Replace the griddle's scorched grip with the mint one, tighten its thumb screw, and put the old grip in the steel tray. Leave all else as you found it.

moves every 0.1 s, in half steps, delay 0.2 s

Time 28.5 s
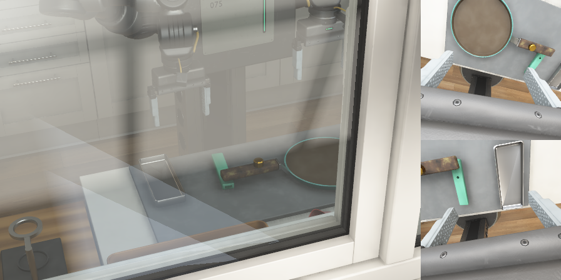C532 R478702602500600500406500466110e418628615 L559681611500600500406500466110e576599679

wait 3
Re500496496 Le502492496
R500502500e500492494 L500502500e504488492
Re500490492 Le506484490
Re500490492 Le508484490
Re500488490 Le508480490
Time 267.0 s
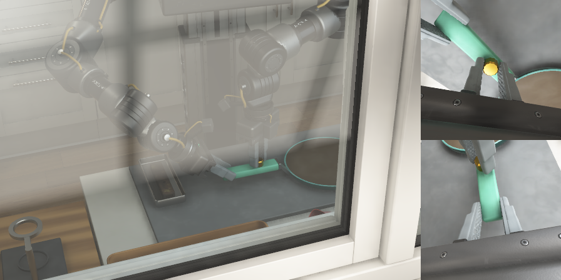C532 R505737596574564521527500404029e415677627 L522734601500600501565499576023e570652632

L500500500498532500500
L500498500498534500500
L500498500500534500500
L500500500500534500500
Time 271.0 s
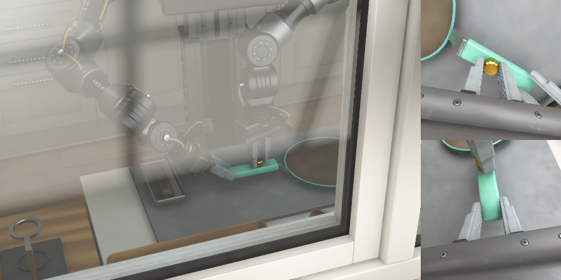C532 R505737596574564521527500404029e415677627 L522734600499600501415500447023e564629629

L500500502500500500513
hold
hold
hold
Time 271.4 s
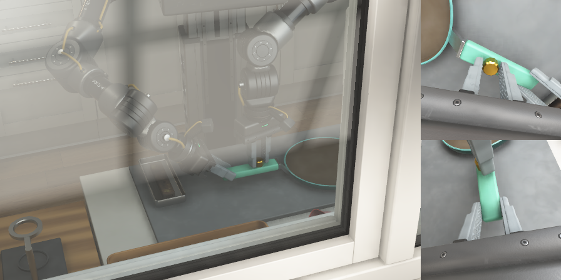C532 R505737596574564521528500404029e415677627 L522734601499600501414500449033e564628630

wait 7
L500498500500490500500
L500498500500466500500
L500500500500444500500
L502500500500436498500
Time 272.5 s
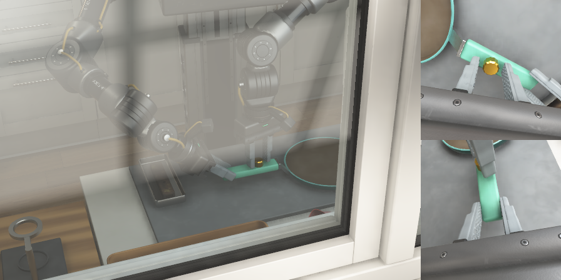C532 R505737596574564521528500404029e415677627 L522734601499600501417500444036e564628630

L500500502500436500500
L498500502500434500500
L500500502500434500500
L500500502502434498500
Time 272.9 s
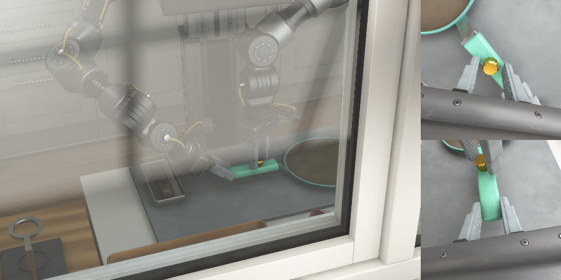C532 R505737596574564521528500404029e415677627 L522734601499600501448500414036e566632629

L500498500500434498500
L498498500500434500500
L500500502500434500500
L502500502500434500500
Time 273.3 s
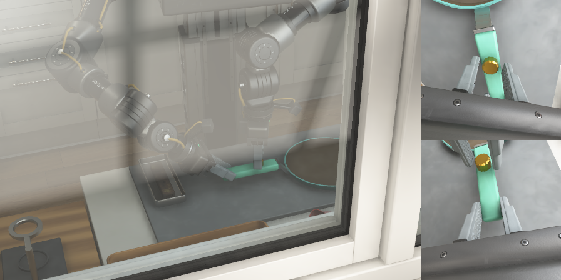C532 R505737596574564521528500404029e415677627 L522734601500600501493501400036e568635629

L500500500500434500500
L500500500500434498500
L500500500502434498500
L500500502500434500500
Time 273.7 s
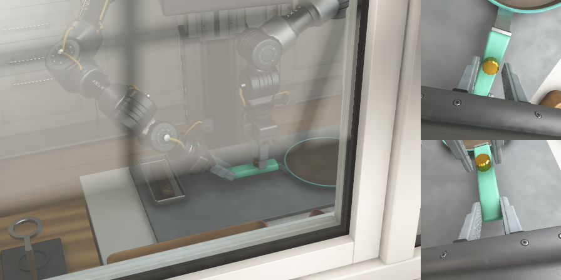C532 R505737596574564521528500404029e415677627 L522734601499600501539501408036e569639630

L500500502500434500500
L500498502500434500500
L500500502502436498500
L500500500500434498500
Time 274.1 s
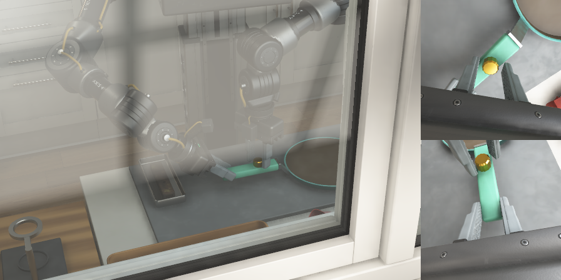C532 R505737596574564521528500404029e415677627 L522734601499600501576501435036e570642630

L500500500500434500500
L500498502500434500500
L500500502500434500500
L500500500500434498500
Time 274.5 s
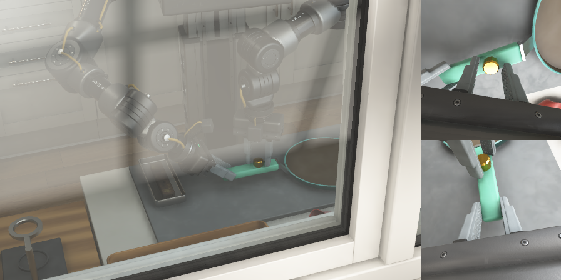C532 R505737596574564521528500404029e415677627 L522734601499600501598501482036e571646631

L500500500502434498500
L500498500500436500500
L500498502500436500500
L500500500500444500500
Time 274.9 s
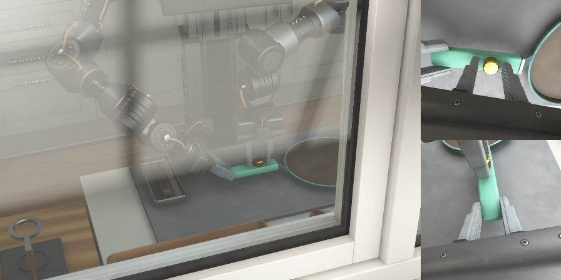C532 R505737596574564521527500404029e415677627 L522734601500600501597500522036e570648631

L500500500500468500500
hold
hold
L500500502500500500500
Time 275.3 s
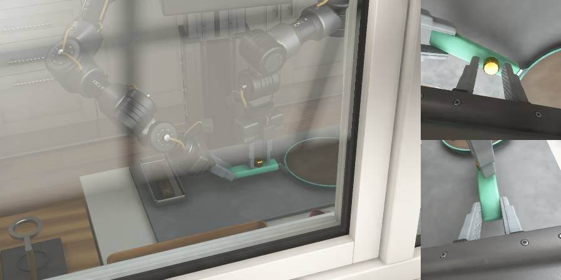C532 R505737596574564521527500404029e415677627 L522734601499600501586500551036e571651632

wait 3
L500498500500500500497
hold
hold
L500500502500500500497
hold
L500500502500500500497
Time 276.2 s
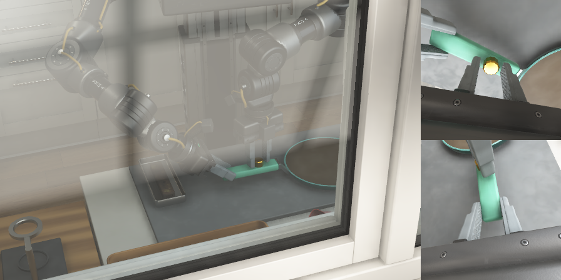C532 R505737596574564521527500404029e415677627 L522734601499600501586500551033e571651632

hold
L500500500500500500497
hold
L500498500500500500497
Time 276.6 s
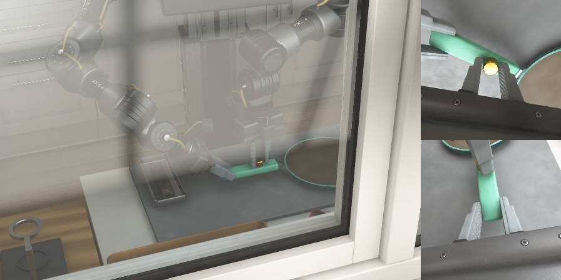C532 R505737596574564521527500404029e415677627 L522734601499600501586500551027e571651632

hold
L500498500500500500497
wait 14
L500498502500512500500
L500498502500544500500
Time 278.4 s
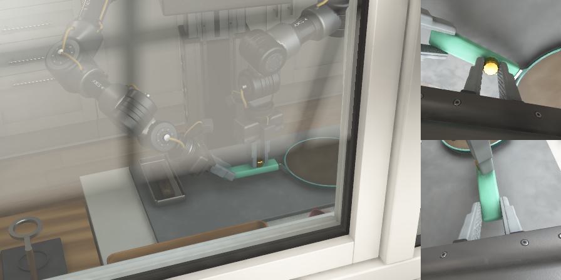C532 R505737596574564521527500404029e415677627 L522734601499600501586500551023e570651632

L500500500500572500500
L500500500498584500500
L500500500498584502500
L500498502500586502500
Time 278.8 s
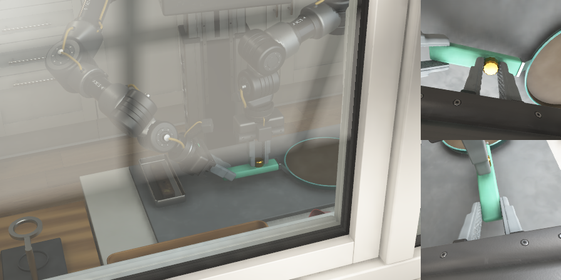C532 R505737596574564521527500404029e415677627 L522734601500600501598500520023e570649631

L500498502500586502500
L500498502498586500500
L500498502498586502500
L500498502500586502500
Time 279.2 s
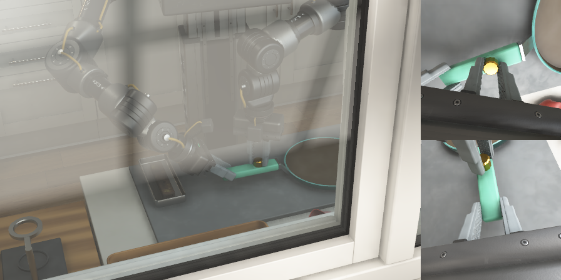C532 R505737596574564521527500404029e415677627 L522734601500600501592501462023e570646631

L500500502500586502500
L500500500498588500500
L500500500498586500500
L500498500500586500500
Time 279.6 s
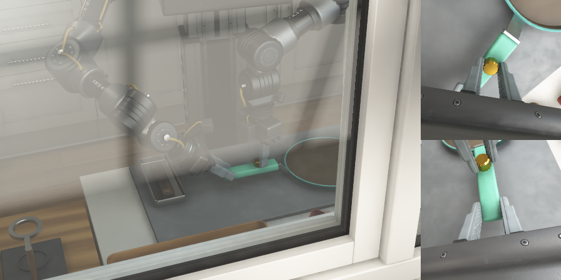C532 R505737596574564521527500404029e415677627 L522734601499600501555501416024e570642630

L500498502500586502500
L500500500500476500500
hold
hold
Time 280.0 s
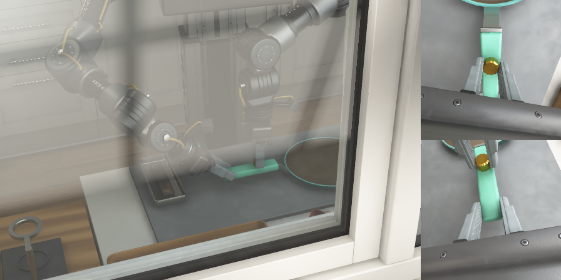C532 R505737596574564521527500404029e415677627 L522734601499600501503501400024e569638630

hold
hold
L500498502500500500513
hold
hold
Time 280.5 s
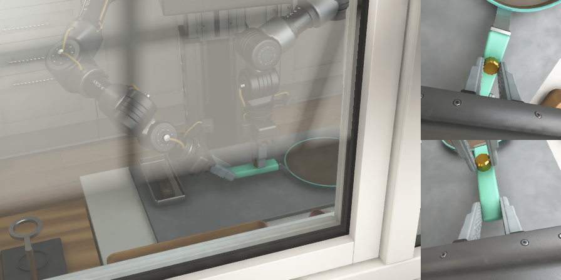C532 R505737596574564521527500404029e415677627 L522734601500600501531501405023e569640630

L500500500
hold
hold
hold
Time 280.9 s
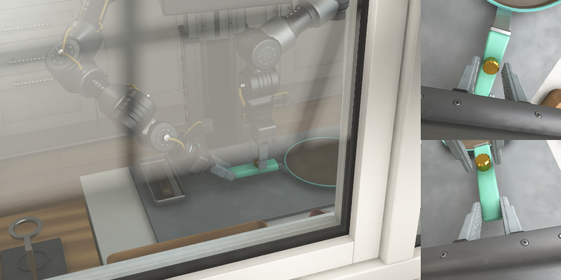C532 R505737596574564521527500404029e415677627 L522734601500600501531501405036e569640630

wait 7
L500498502500490500500
L500498502500466500500
L500500502500446500500
L502500500500436500500
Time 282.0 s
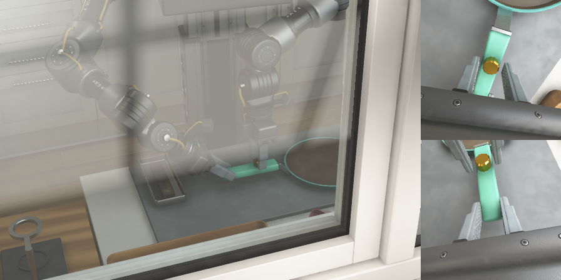C532 R505737596574564521527500404029e415677627 L522734601500600501535501406036e569640630

L502500500500434498500
L500500500500434498500
L498500502500444500500
L500498502500468500500
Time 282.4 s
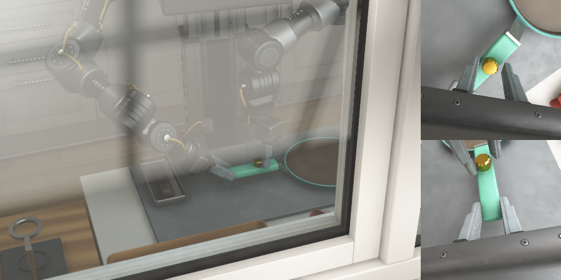C532 R505737596574564521527500404029e415677627 L522734601500600501572500431036e570643630

hold
hold
L500500500500500500500
hold
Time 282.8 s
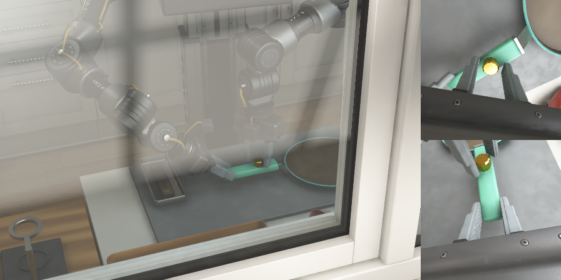C532 R505737596574564521527500404029e415677627 L522734601500600501585500447036e570644630

hold
hold
L500500502500500500493
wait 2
L500498500
L500498500500500500493
hold
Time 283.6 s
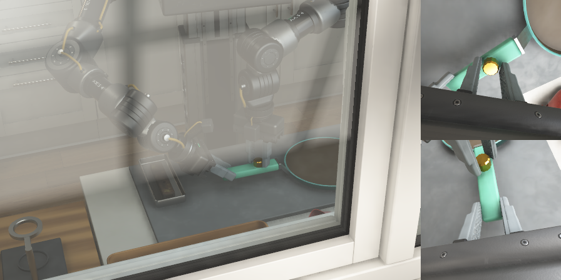C532 R505737596574564521527500404029e415677627 L522734601500600501585501447029e570645630

L500500500500500500493
hold
L500500500500500500493
L500500500500500500504
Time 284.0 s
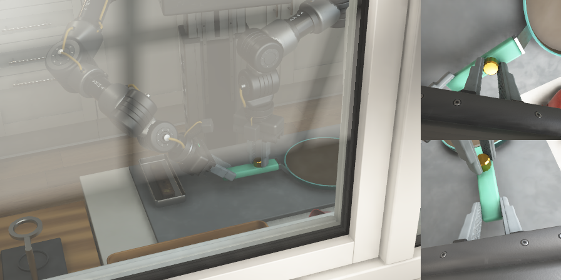C532 R505737596574564521527500404029e415677627 L522734601500600501585501447022e570644630

hold
L500498502
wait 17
L500500500500504500500
L500500500500512500500
L500498500500520500500
L500498500500524500500
L500500500500524502500
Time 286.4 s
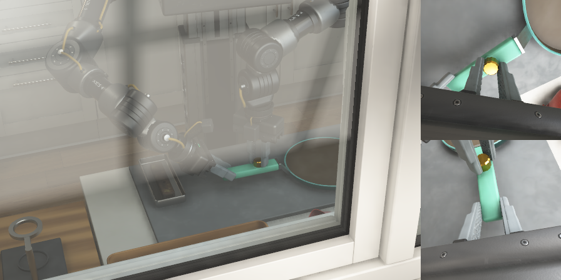C532 R505737596574564521527500404029e415677627 L522734601500600501583500445022e570644630

L500500502500524502500
L500498502498524500500
L500498502500518500500
L500500502500512500500
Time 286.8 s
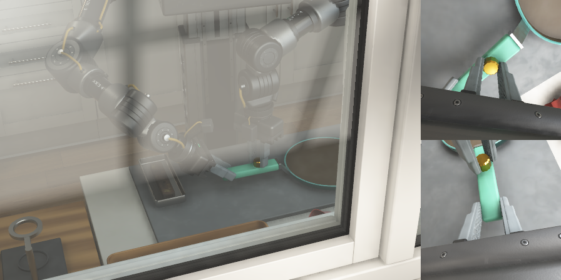C532 R505737596574564521527500404029e415677627 L522734601500600501574501432023e570643630

L500500500500508500500
L500500500500510500500
L500498500500510500500
L500498500500510500500
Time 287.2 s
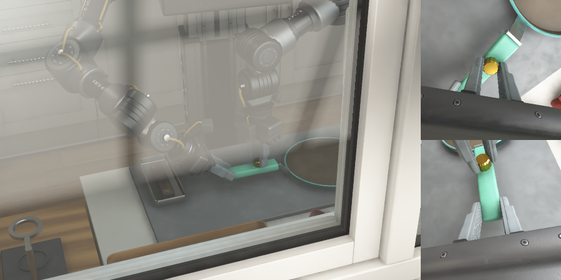C532 R505737596574564521527500404029e415677627 L522734601500600501567500426023e570643630

L500500500500508500500
L500500500500508500500
L500500500500510502500
L500498502500510502500
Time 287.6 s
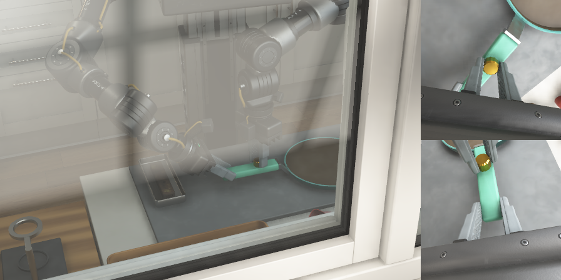C532 R505737596574564521527500404029e415677627 L522734601500600501563500422023e569642630

L500498502500510500500
L500500502500510500500
L500500502500510500500
L500498500500508500500
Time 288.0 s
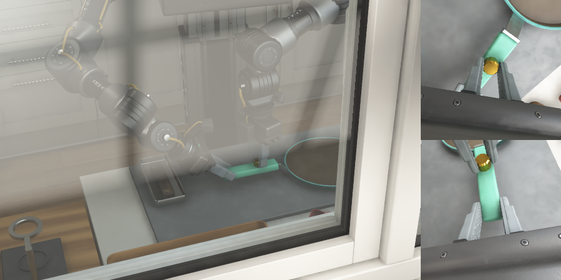C532 R505737596574564521527500404029e415677627 L522734601500600501558501419023e570642630

L500498500500508500500
L500498500500510500500
L500500502500510500500
L500500502500512500500
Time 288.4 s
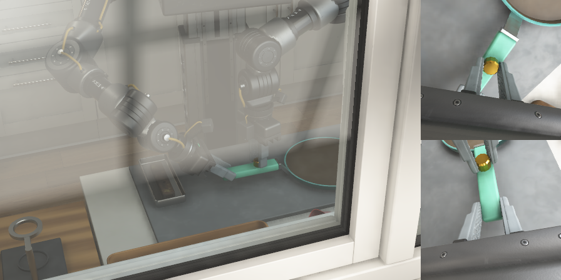C532 R505737596574564521527500404029e415677627 L522734601500600501554501416023e569642630

L500498502500518500500
L500498500500522502500
L500498500500524502500
L500500502500524500500
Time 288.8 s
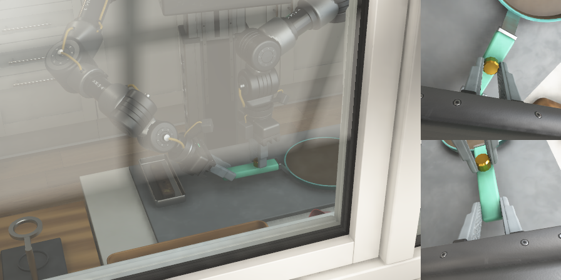C532 R505737596574564521527500404029e415677627 L522734601500600501547501412023e569641630

L500500502500526500500
L500500500500494500500
hold
hold
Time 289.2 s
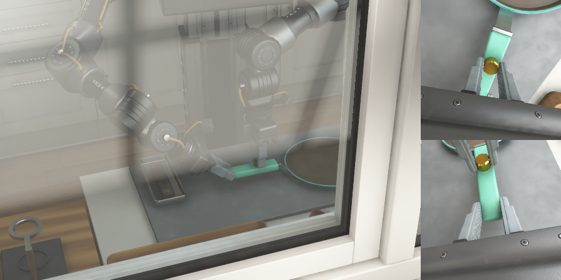C532 R505737596574564521527500404029e415677627 L522734601500600501533501406023e569640630

hold
hold
L500500500500500500514
hold
hold
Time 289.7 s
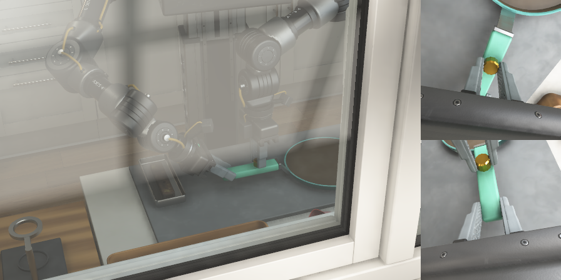C532 R505737596574564521527500404029e415677627 L522734601500600501539501408023e569640630

hold
L500498502
hold
hold
hold
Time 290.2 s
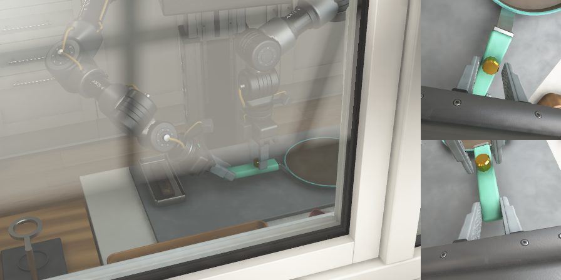C532 R505737596574564521527500404029e415677627 L522734601500600501539501408037e569640630

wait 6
L500500502500492500500
L500500502500470500500
L500500502500450500500
L500500500500442500500
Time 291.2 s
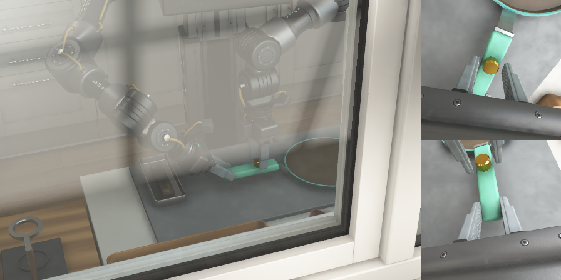C532 R505737596574564521527500404029e415677627 L522734601500600501542501409037e569640630

L500500500500440498500
L500500502500440498500
L498498500500450500500
L498498500500472500500
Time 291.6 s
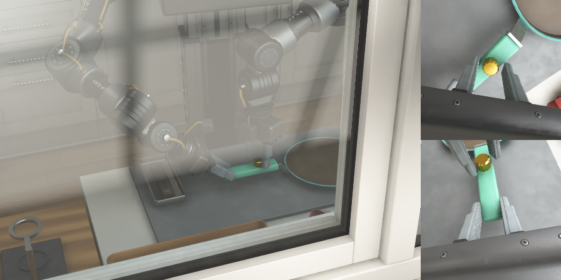C532 R505737596574564521527500404029e415677627 L522734601500600501575501434037e570643630

L498500500500490500500
hold
hold
L502498502
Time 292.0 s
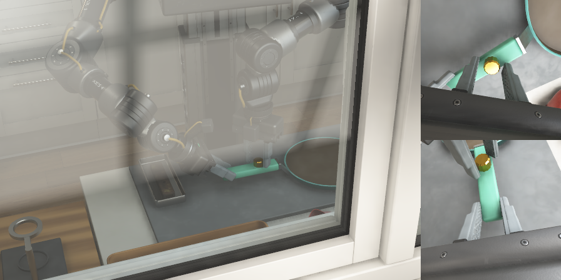C532 R505737596574564521527500404029e415677627 L522734601500600501586501449037e569645630

hold
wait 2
L500500502500500500463
hold
hold
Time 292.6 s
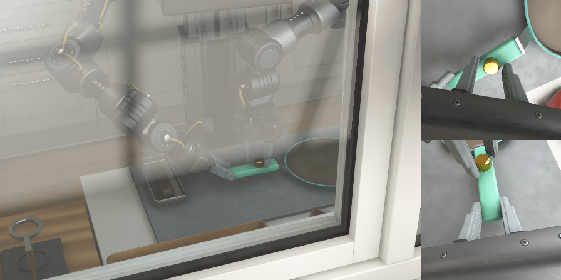C532 R505737596574564521527500404029e415677627 L522734601500600501586501448037e570645630

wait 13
L500500500
hold
hold
hold
hold
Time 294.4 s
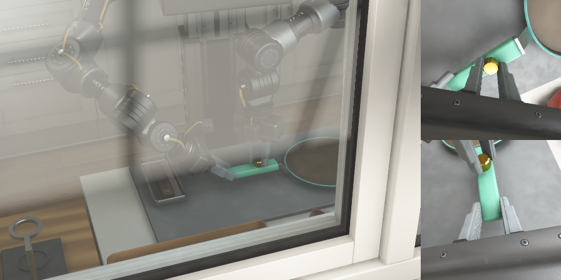C532 R505737596574564521527500404029e415677627 L522734601500600501586500448022e570645630

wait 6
L500498502
hold
hold
hold
hold
L500500500500504500500
L500500500500512500500
L500500500500520500500
L500498500500522500500
L500498500500518500500
L500498500500514500500
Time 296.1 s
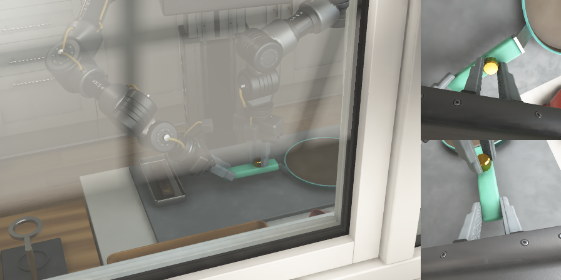C532 R505737596574564521527500404029e415677627 L522734601500600501582500443022e570644630

L500500500500510500500
L500500500500510500500
L500500502500510500500
L500498502500510500500
